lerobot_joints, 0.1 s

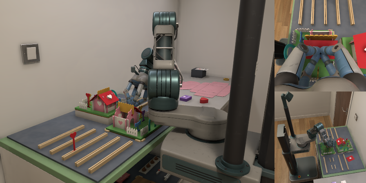R joints -15 76 28 108 -57 69 33, 447 -80 118, 0 61 -79, 71 -55 -43, 6, tips 0 -11 155, 12 0 156, 0 14 156, -12 0 156. Torso joints 596. Base. Camera -152 761 470, 54 -80 -27, -83 -56 0
{"j1.pos": -15.0, "j2.pos": 76.3, "j3.pos": 28.3, "j4.pos": 107.7, "j5.pos": -56.8, "j6.pos": 69.3, "j7.pos": 33.0, "grip.pos": 4, "thumb_x.pos": 0.0, "thumb_y.pos": -11.2, "thumb_z.pos": 155.1, "index_x.pos": 12.1, "index_y.pos": 0.0, "index_z.pos": 155.9, "middle_x.pos": 0.0, "middle_y.pos": 14.0, "middle_z.pos": 155.9, "ring_x.pos": -12.3, "ring_y.pos": 0.0, "ring_z.pos": 155.8, "t1.pos": 595.6, "forward.pos": 0.0, "left.pos": 0.0, "turn_left.pos": 0.0}

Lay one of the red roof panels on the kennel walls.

{"j1.pos": -14.3, "j2.pos": 75.6, "j3.pos": 28.6, "j4.pos": 107.3, "j5.pos": -57.7, "j6.pos": 69.3, "j7.pos": 33.2, "grip.pos": 0, "thumb_x.pos": 0.0, "thumb_y.pos": 13.7, "thumb_z.pos": 137.1, "index_x.pos": -26.9, "index_y.pos": 0.0, "index_z.pos": 122.9, "middle_x.pos": 0.0, "middle_y.pos": -24.3, "middle_z.pos": 123.7, "ring_x.pos": 26.7, "ring_y.pos": 0.0, "ring_z.pos": 122.7, "t1.pos": 595.6, "forward.pos": 0.0, "left.pos": 0.0, "turn_left.pos": 0.0}
